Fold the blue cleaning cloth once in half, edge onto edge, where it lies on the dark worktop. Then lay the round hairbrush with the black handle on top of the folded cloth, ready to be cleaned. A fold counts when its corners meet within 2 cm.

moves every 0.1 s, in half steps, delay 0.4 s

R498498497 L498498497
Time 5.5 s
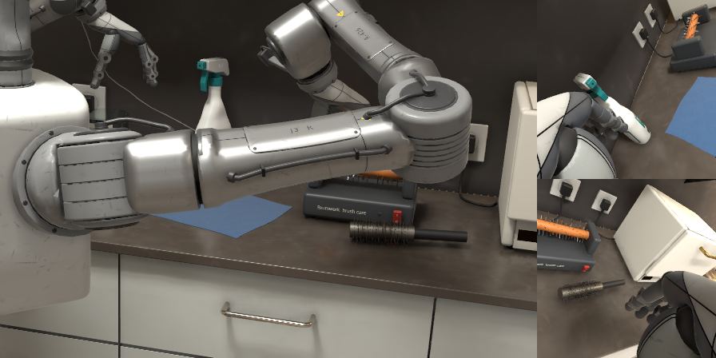C518 R535605601500600500584500554104t509490633i525612635m507613635r489613631e553568510 L433600701500600500416500446104t509510633i525388635m507387635r489387631e340600675

hold
R501500497
R501500497e501498502 L501498497e499494498
Re503494501 Le496492498
Re503492501 Le498492497
Re503494501 L498500497e497494495
Re503490501 Le497492495
Re503488501 Le494492494
Re503488501 Le496488493
R498500497e503486501 Le495486491
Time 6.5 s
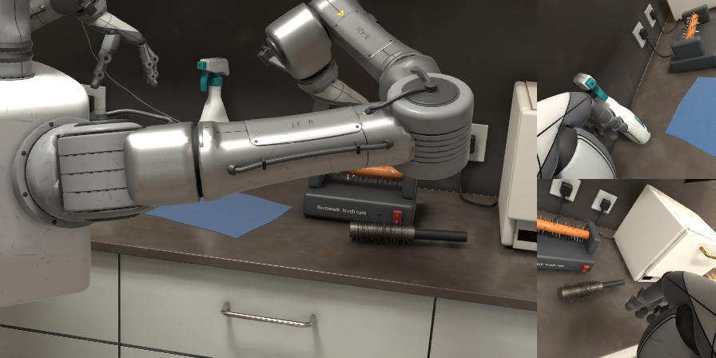C518 R535606601500600500584500554104t509490633i525612635m507613635r489613631e553566510 L433599701500600500416500446104t509510633i525388635m507387635r489387631e339599674

Re503484501 Le494484490
Re503484501 Le494484490
Re502484499 Le494482490
Re502484499 Le494484490
Re500486500 Le496484489
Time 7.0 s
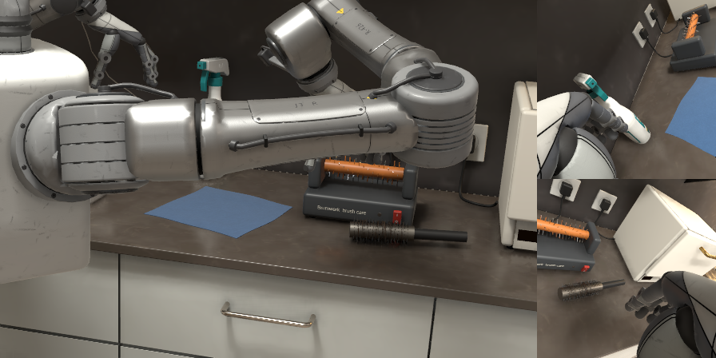C518 R535606601500600500584500554104t509490633i525612635m507613635r489613631e554562510 L433600701500600500416500446104t509510633i525388635m507387635r489387631e338596671

Re500484500 Le496482489
Re500484500 Le496482489
Re500484500 Le496482489
Re500484500 Le497482488
Re500484500 Le497482488
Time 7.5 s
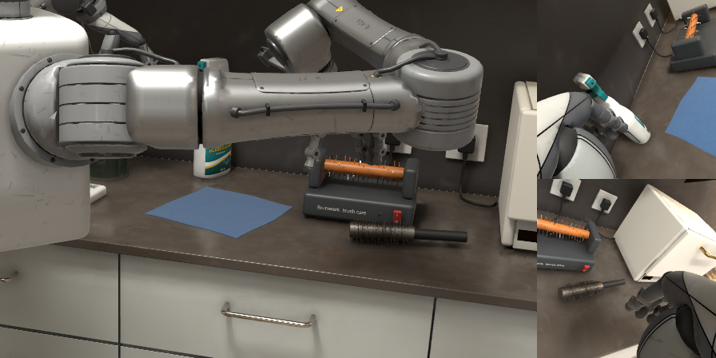C518 R535606601500600500584500554104t509490633i525612635m507613635r489613631e554557509 L433600701500600500416500446104t509510633i525388635m507387635r489387631e336591668

Re500484500 Le497482488
Re498486501 Le498482489
Re498488501 Le499484491
R500498496e498490501 Le500488493
R501496497e500492500 L500496496e501490495
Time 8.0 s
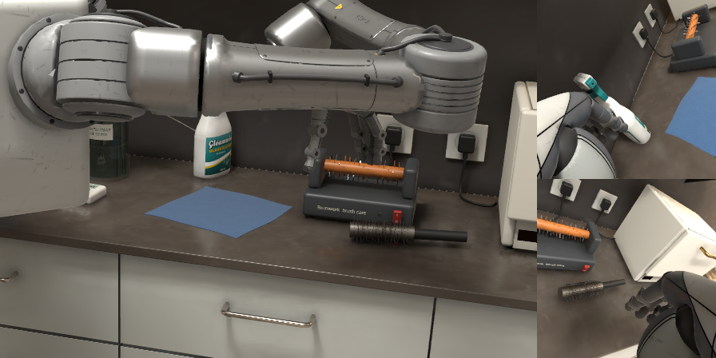C518 R535606601500600500584500554104t509490633i525612635m507613635r489613631e554552509 L433600701500600500416500446104t509510633i525388635m507387635r489387631e335586664

Re498494501 Le501492497
hold
Re500496500 L498496497e502494499
hold
hold
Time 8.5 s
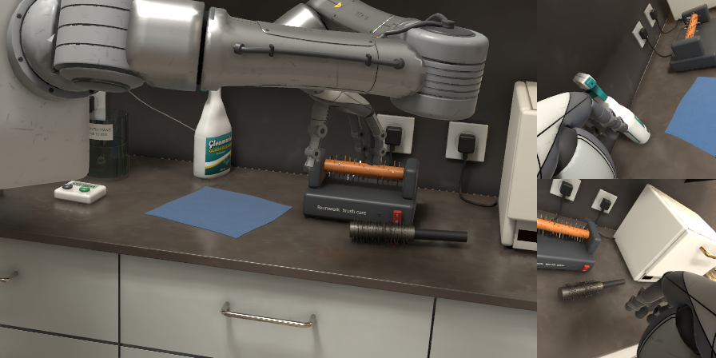C518 R535606601500600500584500554104t509490633i525612635m507613635r489613631e554549509 L433600701500600500416500446104t509510633i525388635m507387635r489387631e334583662

hold
hold
hold
R490504515502496499500t500501500i500499500m500499500r500499500 L509508495502496499500t500499500i500501500m500501500r500502500
R480514537502492499500t501504501i500495501m500495500r500495500 L520520491502490499500t501495501i500505501m500505500r500505500
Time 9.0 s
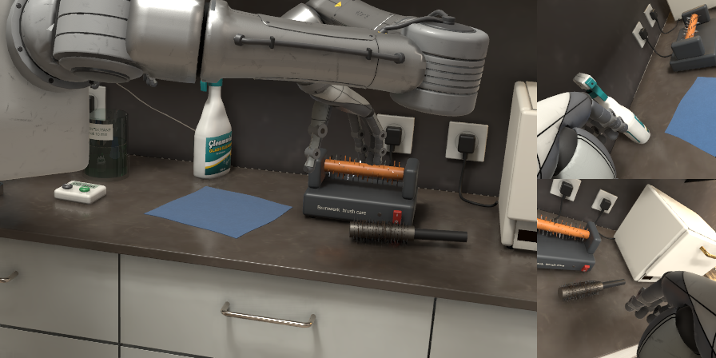C518 R535606601500600500584500554104t509490633i525612635m507613635r489613631e554549509 L433600701500600500416500446104t509510633i525388635m507387635r489387631e334583661

R471526561502486499500t501508500i500492500m500492500r500492500 L531534486502484499500t501492500i500508500m500508500r500508500
R465534578503482498500t502510500i500491500m500490500r500490500 L540546486502478496500t502491500i500509500m500510500r500510500
R460538586503482498500t502510500i500491500m500490500r500490500 L547554482504476495500t502490500i500510500m500511500r500510500
R457538585502482496500t502510500i500491500m500489500r500490500 L550556478505474497500t502490500i500510500m500511500r500510500
R455538586505480497500t501505500i500495500m500494500r500495500e465536576 L551556477503474498500t501495500i500505500m500505500r500505500
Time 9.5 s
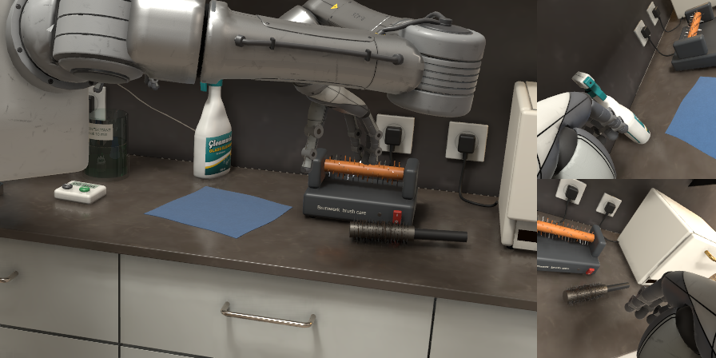C518 R533608607500600500582500558100t509493634i525608636m506609635r489610631e553551517 L436603700500600500419500442099t509506634i525391636m506391635r489390631e337586662

R456538588505480497500t501505500i500496500m500495500r500495500e464536569 L551558480502474496500t501495500i500504500m500505500r500505500
R456540588505480497500t500501500i501500500m500499500r500496500e460532570 L551558480504474495500i500501500m500501500r500504500
R457538590505480497500t500509500i500495500m500497500e455530570 L551558480505476497500t501486500i500508500m500504500
R456538588505480497500t500501500i500499500m500499500r500499500 L546558480502480499500t500498500i500502500m500502500
R459542584505480497500t500501500r500499500 L543560482500484500500t500493500i500504500m500504500
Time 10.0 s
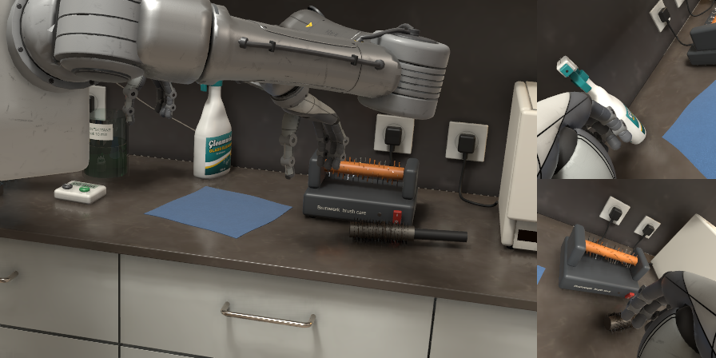C518 R522619631502600502570497571072t511507634i525595636m506595635r489596631e544559537 L449618696502600503435504424072t511493634i525405635m506405635r489404631e350601660

R464552577504484500500i500499500m500499500 L538560485500490500500t499505500i500498500m500501500
R468560567503490501500 L531558486498496501500i500499500
R475570552499494503500 L528556488496498500500m500499500
R481572539m500499500 L524552490
R486562527499500503500 L520542491498500501500
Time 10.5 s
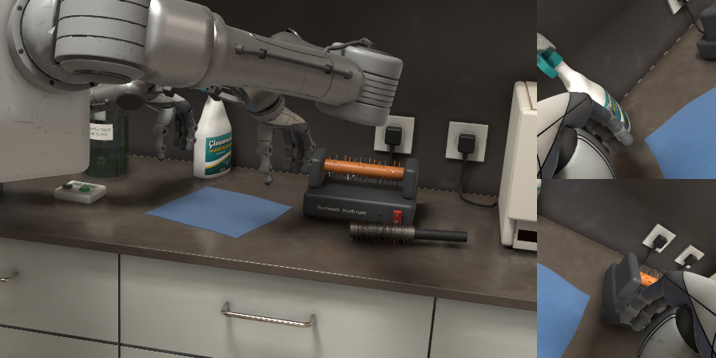C518 R511631656504600505556494583066t512511634i525593636m506593635r489592631e531566555 L462635692503600506451506413058t513485634i525410636m506410635r489408631e365615654

R489546518498500501500 L514528492
R494524506 L506512494
R497506499
L498498497500500500500
hold
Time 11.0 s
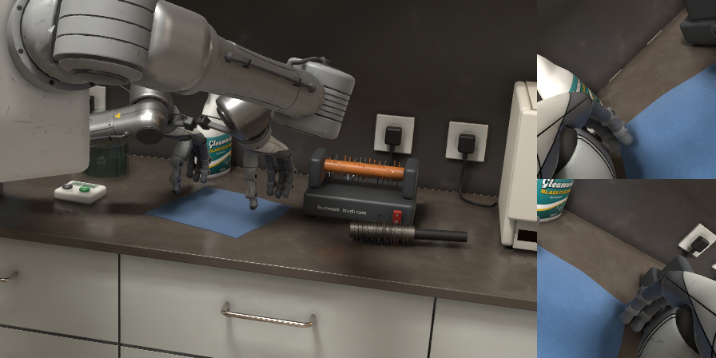C518 R506648668502600502553497585064t512511634i525591636m506591635r489592631e518574565 L469650690501600503452503412064t512489634i525409636m506409635r489408631e371620650

R500498496500500500500
hold
L501494497
L500494496
hold
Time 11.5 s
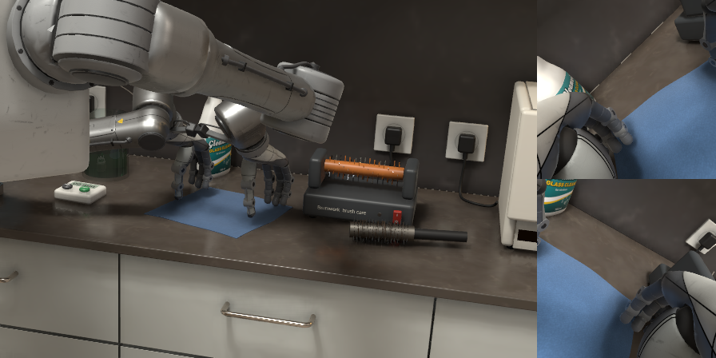C518 R505651669502600502553497585064t512511634i525591636m506591635r489592631e517575566 L469651689502600503452503412064t512489634i525409636m506409635r489408631e371621650

hold
hold
R499510498e488516503 L499510498
R497524499 L496522498
R496526498 L496524498
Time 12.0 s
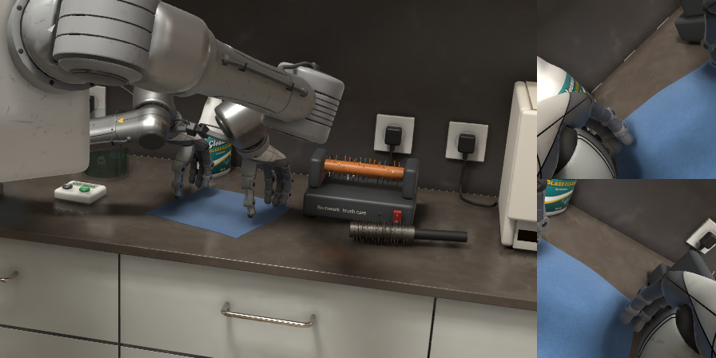C518 R505651669501600502553497585064t512511634i525591636m506591635r489592631e517575565 L469651689502600503452503412064t512489634i525409636m506409635r489408631e371621650

R498518497 L499518498
R500508496 L501510497
hold
hold
L501504497500500500500
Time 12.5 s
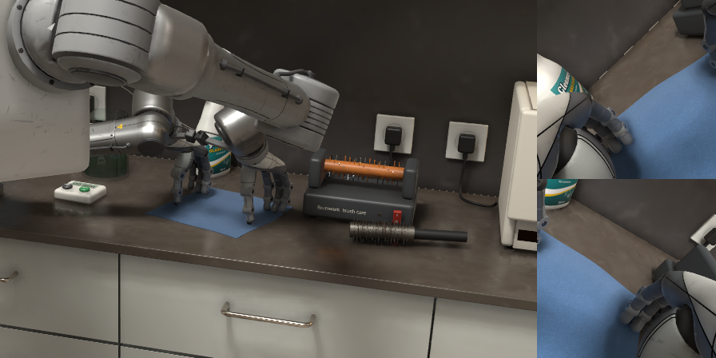C518 R505655669501600502553497585065t512510634i525591636m506591635r489592631e515578566 L469655689502600503452503412064t512489634i525409636m506409635r489408631e370621648

hold
Rt500502501i500499500m500498500r500498500 Lt500498500i500501500m500502500r500502500
R501506497503500498500t501505501i500495500m500495500r500495500 Lt501495500i500505500m500505500r500505500
R500506496505500497500r500495500 L499506498r500505500
Rt501504500i500495500m500495500r500495500 Lt501495500i500505500m500505500r500505500
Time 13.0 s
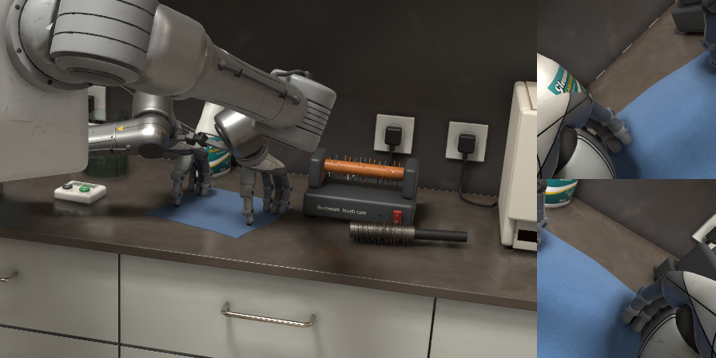C518 R505655669501600502553498585064t512511634i525591636m506591635r489592631e515578566 L469655689501600502452502412064t512489634i525409636m506409635r489408631e370621648

Rt501504500i500495500m500495500r500495500 Li500505500m500505500r500505500
Rt501504500i500495500m500495500r500495500 Lt501495500i500505500m500505500r500505500
R503508498i500495500m500495500r500495500 Li500505500m500505500r500505500
Rt501505500i500494500m500495500r500495500 Lt501494501i500506500m500505500r500505500
Ri500494500m500495500r500495500 L499504498i500506500m500505500r500505500
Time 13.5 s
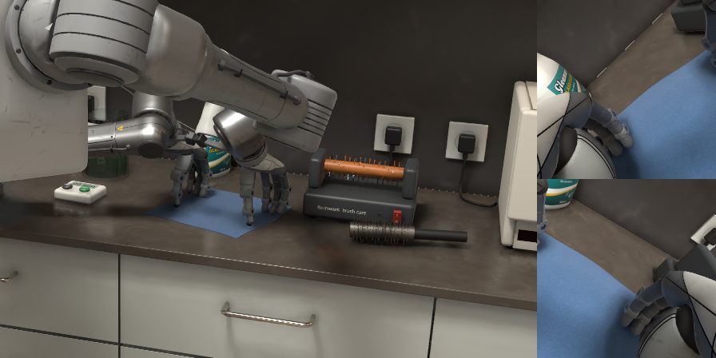C518 R505655668502600503552497585056t512513634i525586636m506585635r489586631e515578566 L469655689501600502452502412057t512488634i525415636m506415635r489414631e370621648

Rt501506500i500494500m500495500r500495500 Lt501494500i500506500m500505500r500505500
Ri500494500m500495500r500495500 Lt501494500i500506500m500505500r500505500
Rt501506500i500494500m500495500r500495500 Lt501494500i500506500m500505500r500505500
Rt501507500i500494500m500495500r500495500 L499506498t501494500i500506500m500505500r500505500
Rt501507500i500494500m500495500r500495500 Lt501493500i500506500m500505500r500505500
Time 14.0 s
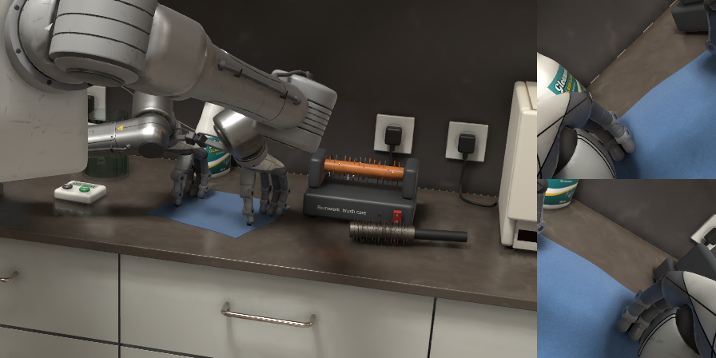C518 R505655668502600503552497585047t512513634i525577636m506577635r489578631e515578566 L469655689501600502452502412047t513486634i525423636m506423635r489422631e370621648

Rt501507500i500494500m500495500r500495500 Lt501493500i500507500m500505500r500505500
R503508498t501508500i500494500m500495500r500495500 L500506500t501493500i500507500m500505500r500505500
Rt501508500i500494500m500495500r500495500 Lt501493500i500507500m500505500r500505500
R505508497t501508500i500494500m500495500r500495500 Lt501492500i500507499m500505500r500505500
Rt501508500i500493500m500495500r500495500 L497506499t501492500i500508499m500505500r500505500
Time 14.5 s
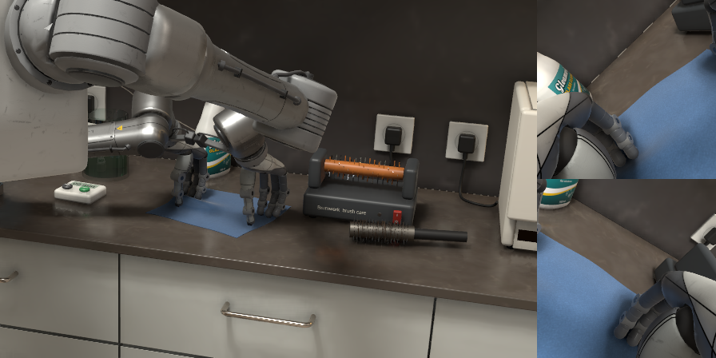C518 R505655668502600503553497585036t513516634i525567636m506569635r489569631e515578565 L468655689501600502452502412034t513482634i525432636m506431635r489430631e370621648

Rt501508500i500493500m500495500r500495500 Lt502491500i500507500m500505500r500505500
Rt501509500i500493499m500495500r500495500 Lt502491500i500505500m500505500r500505500
R503508498t501503500i499494498m500495500r500495500 Lt501491500i500505499m500505500r500505500
Rm500495500r500494500 Lt501491500m500505500r500505500
R503508498m500494500r500494500 Lt501491500m500505500r500505500
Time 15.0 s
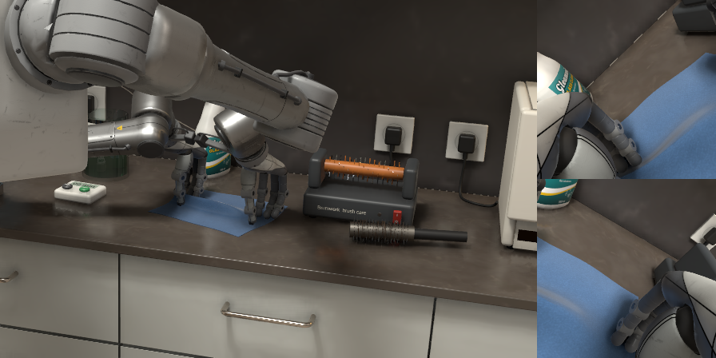C518 R505655668502600503553497585022t514521634i525558636m506561636r489562632e516578565 L468655689501600502452503412019t514475635i525443636m506438636r489438631e370621648

Rt501511499i500499500m500499499 Lt501491500m500505500r500505500
Rt503525495i498492497m500496497 Lt501495499m500501500
Rt504537488i496485493m500493495 L499508498t502483495i497508497m500504498
Rt504536486i494481490m499491495 Lt504471488i495515493m499508495
R502502496t502525489m499492497 Lt505462483i494520490m499511494
